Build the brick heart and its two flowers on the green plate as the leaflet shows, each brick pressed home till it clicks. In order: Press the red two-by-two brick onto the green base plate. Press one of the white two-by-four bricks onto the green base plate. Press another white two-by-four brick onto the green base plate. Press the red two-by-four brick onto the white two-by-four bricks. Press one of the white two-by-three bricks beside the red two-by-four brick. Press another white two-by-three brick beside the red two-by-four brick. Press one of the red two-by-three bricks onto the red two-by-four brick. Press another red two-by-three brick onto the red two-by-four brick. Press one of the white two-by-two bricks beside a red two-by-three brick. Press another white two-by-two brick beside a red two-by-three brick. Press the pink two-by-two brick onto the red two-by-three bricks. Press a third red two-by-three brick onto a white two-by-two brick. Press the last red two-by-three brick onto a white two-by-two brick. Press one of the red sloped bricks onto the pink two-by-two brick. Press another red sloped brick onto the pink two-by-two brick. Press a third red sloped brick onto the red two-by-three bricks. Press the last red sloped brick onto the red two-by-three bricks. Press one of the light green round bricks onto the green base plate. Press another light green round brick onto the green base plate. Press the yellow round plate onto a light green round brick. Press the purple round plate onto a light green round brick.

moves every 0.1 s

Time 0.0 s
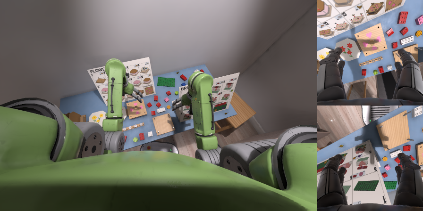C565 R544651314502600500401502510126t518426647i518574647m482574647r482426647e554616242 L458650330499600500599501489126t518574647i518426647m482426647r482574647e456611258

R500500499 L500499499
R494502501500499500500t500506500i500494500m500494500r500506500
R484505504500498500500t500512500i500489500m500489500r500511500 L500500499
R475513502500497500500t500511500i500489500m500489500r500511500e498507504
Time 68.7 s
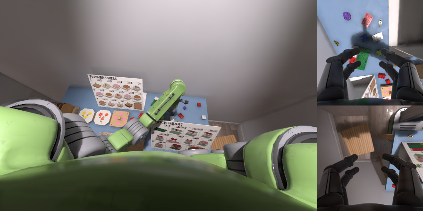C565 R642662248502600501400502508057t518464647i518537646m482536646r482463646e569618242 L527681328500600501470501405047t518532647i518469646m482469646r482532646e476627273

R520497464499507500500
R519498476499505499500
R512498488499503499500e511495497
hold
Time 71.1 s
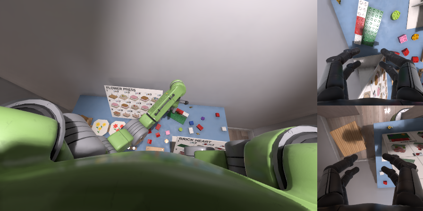C565 R651661236502600499401503516057t518464647i518537646m482536646r482463646e579616237 L528682327501600500470501405047t518532647i518469646m482469646r482532646e478627270

B504509500
hold
hold
hold
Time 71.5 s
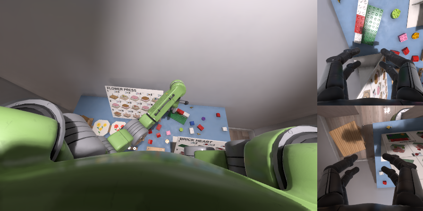C565 R650662236502600500401502516057t518464647i518537646m482536646r482463646e576616240 L527682328500600501470501405047t518532647i518469646m482469646r482532646e475627273

hold
hold
hold
hold
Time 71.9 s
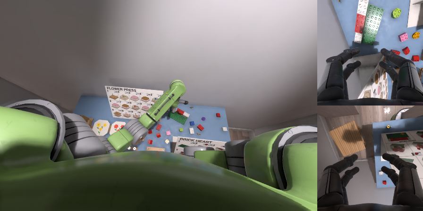C565 R650661236502600499401502516057t518464647i518537646m482536646r482463646e576616239 L527682328500600501470501405047t518532647i518469646m482469646r482532646e476627272

hold
hold
L510499490500507500500
L521502481500515500500
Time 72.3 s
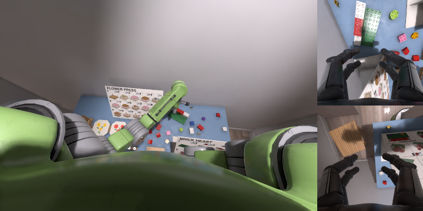C565 R650662237502600500401502516057t518464647i518537646m482536646r482463646e576616240 L530682326500600501463501407047t518532647i518469646m482469646r482532646e476627273

L531509473500523500500
L539516467500529500500
L543521464500532499500
L543525463500533499500
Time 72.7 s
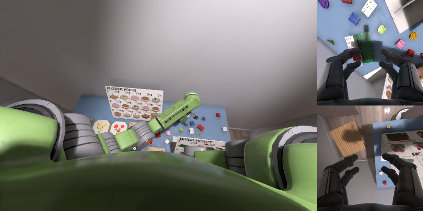C565 R650662237502600500401502516057t518464647i518537646m482536646r482463646e576616240 L547690312500600501427500432047t518532647i518469646m482469646r482532646e483628270

L542528463500534499500
L540528463499533499500
L536527466499530498500
L531525471500526498500
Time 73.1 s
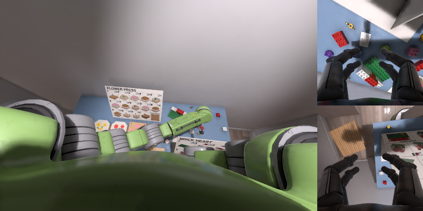C565 R650662237502600500401502516057t518464647i518537646m482536646r482463646e576616240 L564702298500600500404500473047t518532647i518469646m482469646r482532646e494628268

L521521479500520499500
L513516487500514499500
L505508494500507498500
L501502497
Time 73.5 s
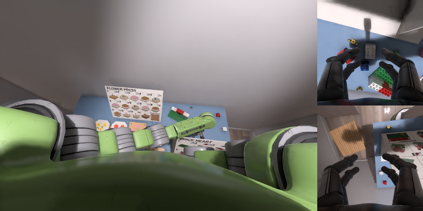C565 R649662237502600500401502516057t518464647i518537646m482536646r482463646e575616240 L570708293501600500400501490047t518532647i518469646m482469646r482532646e500627267

hold
hold
L499499500500500500500
hold
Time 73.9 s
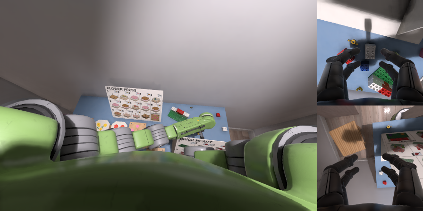C565 R650662237502600500401502516057t518464647i518537646m482536646r482463646e576616240 L570708293501600500400501490047t518532647i518469646m482469646r482532646e500627267

L498503501t500498500i500502500m500502500r500498500
L496509503t500492498i500511498m500511498r500489498
L496514504t500498500i500503500m500503500r500497500
L498518502t500492498i500512497m500512497r500488497
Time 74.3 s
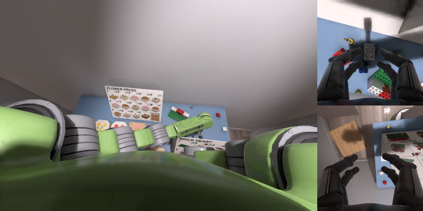C565 R650662237502600500401502516057t518464647i518537646m482536646r482463646e576616240 L569713294501600500400501490037t518527646i518475646m482475646r482526646e501627268

L499518499t500502501i500496501m500496501r500504501
L499514499
L499508499
hold
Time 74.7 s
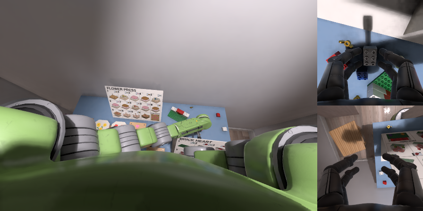C565 R649662237502600500401502516057t518464647i518537646m482536646r482463646e575616240 L569719294500600500400500490041t518528647i518472646m482472646r482529647e503626269

Lr500501500
hold
hold
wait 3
L499500500
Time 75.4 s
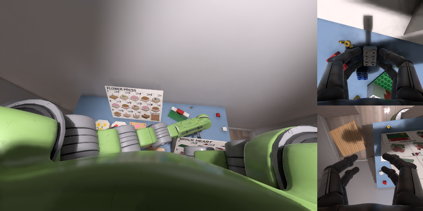C565 R649662237502600500401502516057t518464647i518537646m482536646r482463646e576616240 L569719294501600500400501490042t518529647i518471646m482471646r482529647e503626269

hold
hold
hold
L498500500t500494500i500505500m500505500r500495500
L497501500t500489500i500511500m500511500r500489500
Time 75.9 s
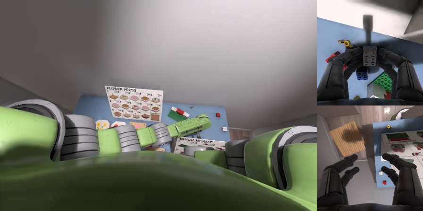C565 R649662237502600500401502516057t518464647i518537646m482536646r482463646e576616240 L569719294501600500400501490039t518527647i518472646m482472646r482528647e503626269

Lt500488500i500512500m500512500r500488500
Lt500495500i500511500m500511500r500488500
Lt500497498i500504498m500503498r500497498
L498499499t500493497i500509496m500508496r500492496
